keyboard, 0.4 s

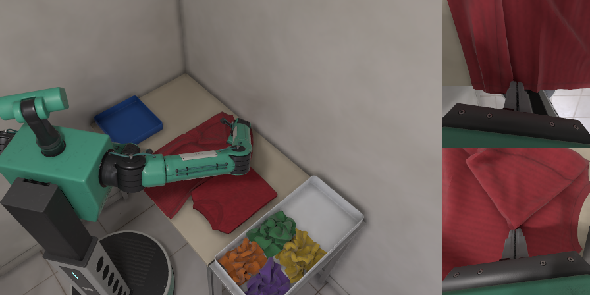R 45 1513 1219, -24 92 30, 40 -19 90, 1. L -412 1518 987, -1 100 -1, 50 0 -87, 2. Base. Camera 1543, 0 79 61, 100 0 0

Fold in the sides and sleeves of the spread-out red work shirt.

R> z15 L> z10
